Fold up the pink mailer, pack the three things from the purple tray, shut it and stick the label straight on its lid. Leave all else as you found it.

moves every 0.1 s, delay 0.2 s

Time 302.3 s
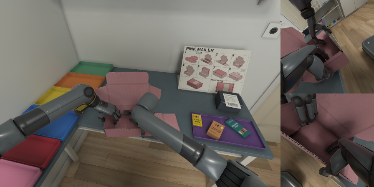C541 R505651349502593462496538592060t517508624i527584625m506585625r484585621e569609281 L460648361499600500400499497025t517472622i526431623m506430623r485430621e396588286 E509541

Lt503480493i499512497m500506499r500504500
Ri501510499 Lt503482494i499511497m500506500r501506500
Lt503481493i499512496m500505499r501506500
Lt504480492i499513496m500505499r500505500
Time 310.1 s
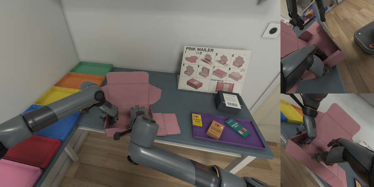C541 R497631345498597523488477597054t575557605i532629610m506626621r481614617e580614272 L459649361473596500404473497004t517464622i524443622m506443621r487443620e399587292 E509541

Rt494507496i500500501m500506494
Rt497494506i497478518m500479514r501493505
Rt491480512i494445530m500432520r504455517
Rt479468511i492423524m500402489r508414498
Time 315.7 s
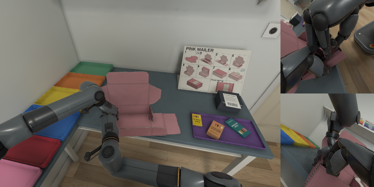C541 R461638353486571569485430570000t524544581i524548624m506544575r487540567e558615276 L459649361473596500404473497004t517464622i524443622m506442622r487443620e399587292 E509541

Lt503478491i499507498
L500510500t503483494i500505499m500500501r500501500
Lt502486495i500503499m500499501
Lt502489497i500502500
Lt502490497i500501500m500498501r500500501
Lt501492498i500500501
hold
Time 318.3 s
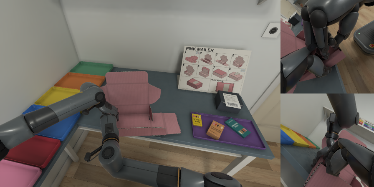C541 R461638353486571569485429569000t524544580i524549624m506544575r487540567e558615276 L459651361473596499404473497007t516465623i525442624m506441624r487443621e399587292 E509541

Ri499492497
Lt502493498r500502499
hold
Ri499491497
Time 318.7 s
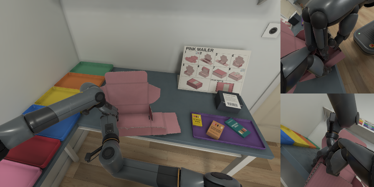C541 R461639353485570569486429569000t524544580i524549624m506544575r487540567e558615276 L459651361473596499404473497008t516465623i525442624m506440624r486442621e399587292 E509541

hold
R501513505i499490496
R501514505i499492497
R502515505i499492497
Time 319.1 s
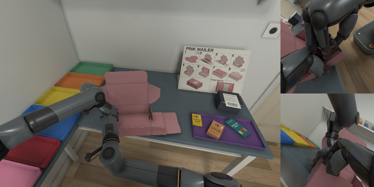C541 R461639353485570569486429569000t524544580i524548624m506544575r487540567e558615276 L459651361473596499404473497008t516465623i525442624m506441624r486442621e399587292 E509541

R502517505i499491496 Lt503492498i500503499m500499500
hold
Ri499489496 Lm500501499
L500503501
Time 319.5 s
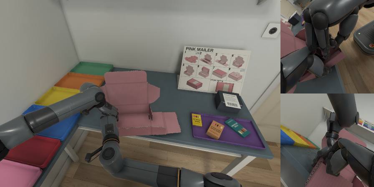C541 R461639353485570570486428568000t524544580i524550625m506544575r487540567e558615276 L459651361473596499404473497008t516465623i525442624m506440624r486442621e399587292 E509541

Ri499489496
R503516507i499487495 Lt503489497i500504498
Lt504480493i499509497m500504499r500503499
R503516507 Lt505472488i499514494m500507497r500504498
R503516506i499487495 Lr500505498
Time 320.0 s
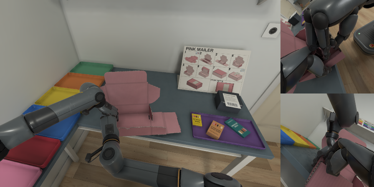C541 R461639353485570570486428568000t524544580i524549624m506544575r487540567e558615276 L459651361473596499404473497006t516464623i525442623m506441623r486442621e399587292 E509541

Ri499487494 Lt506472488i499514494
hold
Ri499486494 Li499514494m500506498
hold
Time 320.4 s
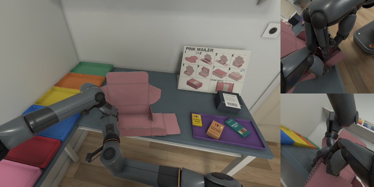C541 R462639353485570570486428568000t524544581i524548624m506544575r487540567e558615276 L459651361473596499404473497005t516463623i524443623m506442624r486442621e399587292 E509541

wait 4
R501503502e502499502
R501490498e504498502
R502483496496500498500e504499501
R506480496494501499500i500496498e505499500
R513484497490502498500i500501500
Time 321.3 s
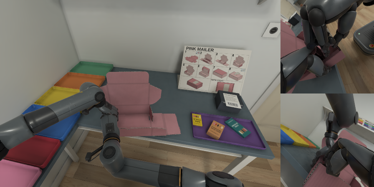C541 R462636351486572568485430570000t524543581i523543622m506544575r487540567e560615275 L459651360473596499404473497004t517463623i524443623m506442624r486443621e399587291 E509541

R518489498486502497500i500501501
R523492498484502497500i500502501
R526494498484502497500
R528498499484502497500
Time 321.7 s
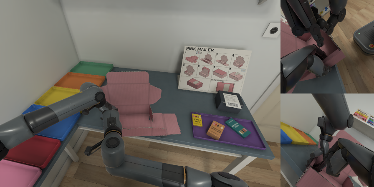C541 R469630350490583555485444581000t524543581i523546623m506544575r487540567e564615275 L459651360473596499404473497004t517463623i524442623m506442624r486443621e399587291 E509541

R527500501484502497500e511497502
R527500504484502497500e510495505
R527500506484502497500
R527500507485502497500
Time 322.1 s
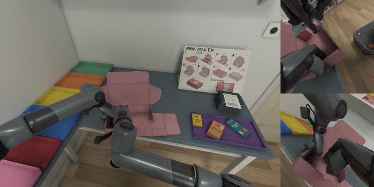C541 R481630349495594534485466593000t524544580i524548624m506544575r487540567e569614275 L459651361473596499404473497004t517463623i524443623m506442624r486443621e399587291 E509541

R525500508486502498500
R525500508487502498500
R523500508489502498500
R513500505
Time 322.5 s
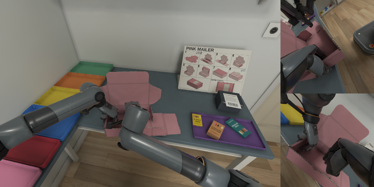C541 R493630351498599512487488598000t524544580i524548624m506544575r487540567e571612277 L459651360473596499404473497004t517463623i524443623m506442624r486443621e399587291 E509541

R504500502
hold
hold
hold
hold
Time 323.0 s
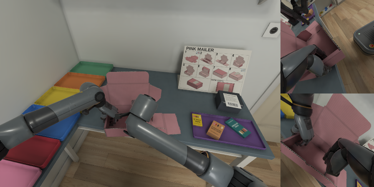C541 R497629352500600505488495599000t524544580i524548624m506544575r487540567e572612277 L459651360473596499404473497004t517463623i524443623m506442624r486443621e399587291 E509541

R500500499499500500500
R500499498
R499499499500500500500
hold
hold
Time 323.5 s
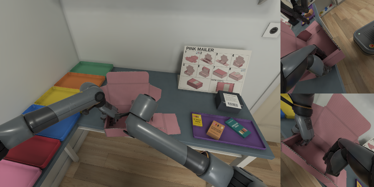C541 R497629351500600504488496599000t524544580i524548624m506544575r487540567e572612277 L459651361473596499404473497004t517463623i524443623m506442624r486443621e399587291 E509541

R508498502506501500500 L500502500500501500500i499515493m500505498
R517496502511503500500 L500502500500503500500
R521495502514504500500 L500502500500503501500
R522494503516504501500e524503484 L500502500500504501500
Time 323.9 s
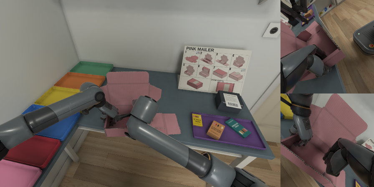C541 R501628352500599513490488599000t524544580i524548624m506544575r487540567e576613275 L459651360474596500404474499004t517463623i524442623m506442624r487443621e400587291 E509541

R524494503517504500500 L500502500500505500500
R526495503518504500500 L500502500500505500500
R527494504519505501500 L500502500500504501500
R528494504518505501500 L500502500500505501500
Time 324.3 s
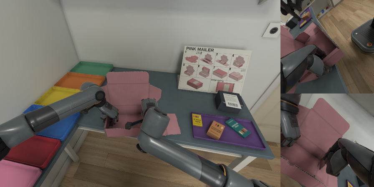C541 R511625355501593537496463593000t524544580i524548624m506544575r487540567e586614267 L459651361473596502404473506004t518463623i525442623m506442624r487444620e400587292 E509541

R526494504517504500500 L500501500500505500500
R524495504517504500500e517499483 L500501500500505500500
R522496503516504500500e515498485 L500501500500504500500t503473488i499518493r500501500
R519497502513503500500 L500501500500504501500
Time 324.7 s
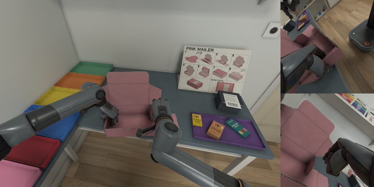C541 R523622357504580560502440580000t524544580i524548624m506544575r487540567e594615258 L459651361474596504404473512004t518463623i525441623m506442624r487446620e401587292 E509541

R512498502508502500500
hold
hold
hold
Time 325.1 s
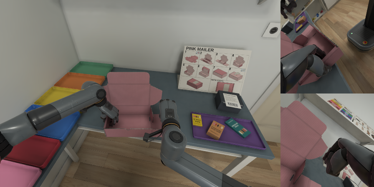C541 R528620358506571570505430571000t524544580i524548624m506544575r487540567e597615254 L459651361473596504405473515004t518462623i525441624m506442624r487446620e401587293 E509541

R495504499495499500500
R490507498490498500500
R488509497487497501500
R487511497486496501500
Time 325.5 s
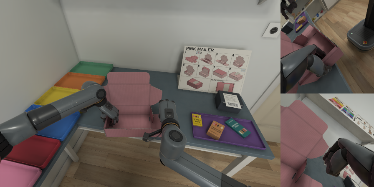C541 R526622358505576565504435576000t524544580i524548624m506544575r487540567e596615256 L459651361473596504405473515004t518462623i525441624m506442624r487446620e401587293 E509541

R486513496485496500500 Lt502474488i498519492m500504499
R485515495484497500500
R484516495484498501500e489499514
R484517495484499500500
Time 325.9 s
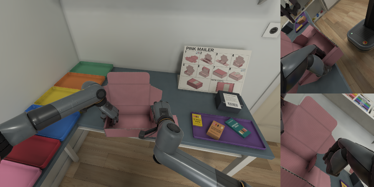C541 R520628355501589546500454589000t524544580i524548624m506544575r487540567e592615260 L459651361473596504405473515004t518462623i525441624m506442624r487446620e401587293 E509541

R486519494484500500500
R489521493485500500500
R495523494489500500500
R498524495492500500500
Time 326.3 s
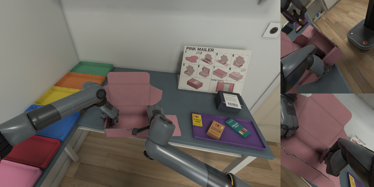C541 R514637351501597524499476597000t524544580i524548624m506544575r487540567e586616264 L459651361473596504405473515004t518462623i525441624m506442624r487446620e401587293 E509541

R499516492495502500500 Lt501474487i498519491
R499504489498503500500
R498501487500504500500
R497500487500504500500e499503496
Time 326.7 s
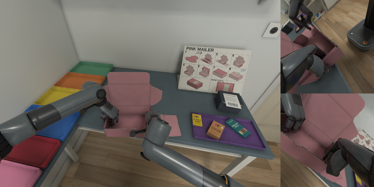C541 R513644347501599516501484599000t524544580i524548624m506544575r487540567e584618263 L459651361473596504405473515004t517463623i525441624m506442624r487446620e401587293 E509541

R497499488500504500500
R497499488500505500500
R495500488500505500500
R495500489500505500500 L500501499
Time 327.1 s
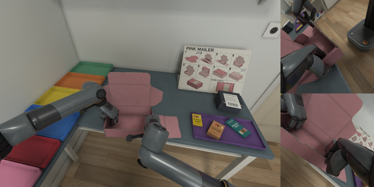C541 R512643342502599516508484598000t524544580i524548624m506544575r487540567e583619260 L459651361473596505405473515004t517463622i525442623m506442624r487445620e401587293 E509541

R496500491500505500500
R496500493500504500500i500498499 L500501500
R497500496500503499500
Ri500497499
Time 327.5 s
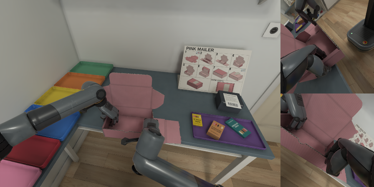C541 R510643338503599516515483597000t524544580i524548624m506544575r487540567e580621259 L459651360473596505405473516004t516463622i524442623m506442624r487444620e401587293 E509541

R500500500500500500500i500497499
hold
R501499501 L500499501499499499500t502479492i499513495m500503499r500502500
R501492503501500500500 L500489502499498496500t501493498i500504499m500501500r500501500e496493500
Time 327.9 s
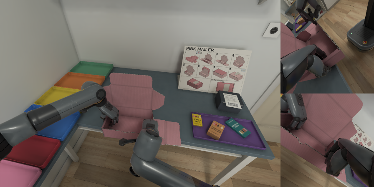C541 R509643337504599516516483597000t524544580i524547624m506544575r487540567e580621259 L459651360473596505405473516004t516463622i524443623m506442624r487444620e401587293 E509541

R502484506503499499500 L499477503499497493500t500501500i500499500m500499500r500499500
R503480507505499499500 L500469503498496491500t500501500m500499500
R504480508506499499500i500499500 L503468502498496490500t500502500i500498500m500498500r500499499
R506482508508499499500 L509468502499496491500t500502500i500497500m500498500r500498499
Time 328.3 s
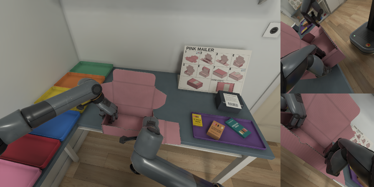C541 R510638340504598520515479597000t524544580i523546623m506544575r487540567e580620261 L459643361483598502402483512008t516465623i525441623m506441625r486442621e398583292 E509541

R507485508509499499500i500501500e512494503 L517474500499497492500t500506500i501493501m500493500r499493500
R509486508510498499500 L528485499499497493500t501513500i501487501m500488500r499485500
R511487508511498498500 L536497499499496494500t501517500i502482501m500484500r498482500
R513489507512498498500i500501500 L531513500t501519501i502480501m500483500r499488500
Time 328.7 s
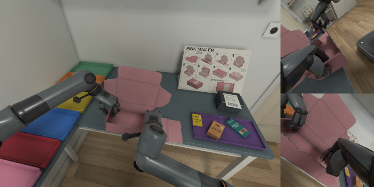C541 R513630344505594533513466593000t524544581i523547624m506544575r487540567e585618262 L467632362495600500400495507021t516472623i525434624m506434625r486434621e398583292 E509541

R513490507512498499500 L521524501500499498500t501518500i502480500m500482500r499483500
R512491509511498499500 L511531500t500518500i502481500m500482500r499484501
R512491511511498499500 L504533499t500513500i501488500m500487500r499485500
R512493514511498499500 L500531498i500496500
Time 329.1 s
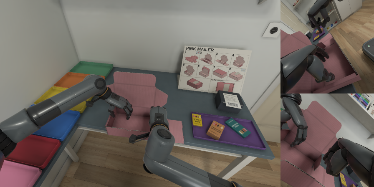C541 R519626348506587549509450586000t524544581i523547624m506544575r487540567e591616260 L477641362499600499400499505067t517494624i528409625m506412625r484413621e403589294 E509541

R512494516510499499500 L500526499
R513495518509499499500 L500520500
R513495519509498499500e512491502 L500514500t500501500r500499500
R512495519508498500500 L500510500
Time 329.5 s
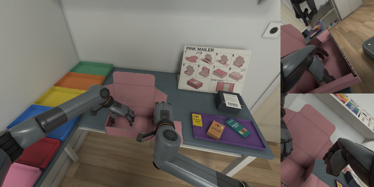C541 R524622356506578562506438578000t524544581i523547624m506544575r487540567e596613259 L477652361499600500400499505079t517501624i528405625m506405625r483406621e406593293 E509541

R510496518507499500500 L499512500500500501500
R506499512504499500500 L499513500
Lt501499500m500498501
Lm500497501
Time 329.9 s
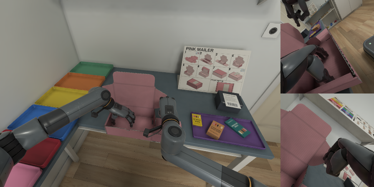C541 R528620363505572570504430571000t524544581i523547624m506544575r487540567e599611261 L478653362500600501400500505080t517503624i528406625m506407624r483405621e406594294 E509541

Lt501498500
Lm500496502
Lt500497500
R500502504
R500502505 Lm500496502
Lm500495502
Lt500496501
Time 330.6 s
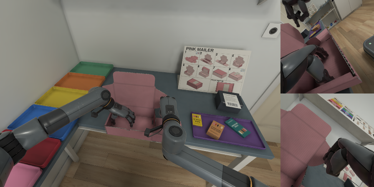C541 R528620364505571570504430571000t524544581i523547624m506544575r487540567e599611261 L478653362500600501400500506080t517503623i528405625m506407624r483405621e406594294 E509541

hold
Lm500494502
R501502505 Lt501496501
R501502511 Lm500494502
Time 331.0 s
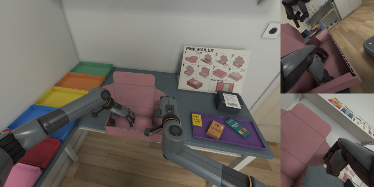C541 R528620364505571570504430571000t524544581i523547624m506544575r487540567e599611261 L478653362500600501400500505080t517503623i528405625m506406624r483405621e406594294 E509541

R501502516 Lt501496501
R502502519500500500500 Lm500493502
R503502521e497495511 L499513500
R503502521 Lt500496500
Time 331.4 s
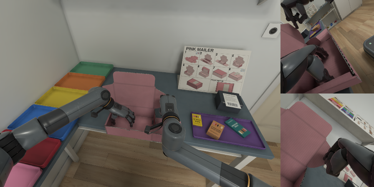C541 R529621368505571570504430571000t524544581i523547624m506544575r487540567e597610264 L478653362500600501400500506080t517502624i528405625m506406625r483405621e406594294 E509541

R503502520 Lm500493501
R503502519
R503502517
Rt500501500 Lm500493501
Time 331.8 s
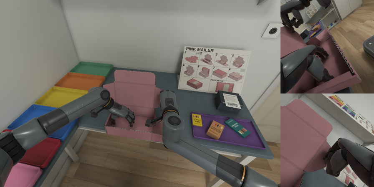C541 R530621376505571570504430571000t524544581i523547624m506544575r487540567e596609268 L478653362500600501400500506079t517502623i528405625m506406625r483405621e406594294 E509541

R501502505i500502501
hold
Lm500492501
R500503499499500500500
R499503489497501500500
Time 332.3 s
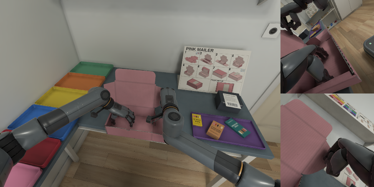C541 R531621379505571570504430571000t524544581i523547624m506544575r487540567e595608269 L477653363500600501400500505079t517501623i528405625m506405625r483405621e406594294 E509541

R498503479494501500500e506502492
R497503474493501500500i500499500e507502490
R496504471493501501500e505503488
R496506469491502501500e504504488
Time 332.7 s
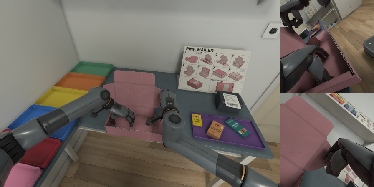C541 R530621371506575566505434575000t524544581i524549624m506544575r487540567e598609265 L477653362500600501400500505079t517501623i528405625m506405625r483405621e406594294 E509541

R496506469489502501500i500499500
R495507470487502501500
R495508472487503501500
R495510474487503501500 Lt501497501m500492500
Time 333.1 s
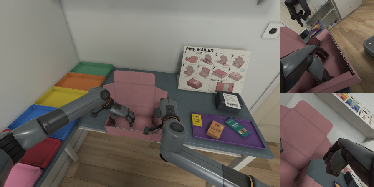C541 R528623356506583555508445583000t524544581i524548624m506544575r487540567e599612260 L477653362500600501400500505079t517501623i528405625m506405625r483405621e406594294 E509541

R495511477487503501500e494506497
R495511481489503501500e495505499
R497509487491502501500 Lm500492501
R498506494
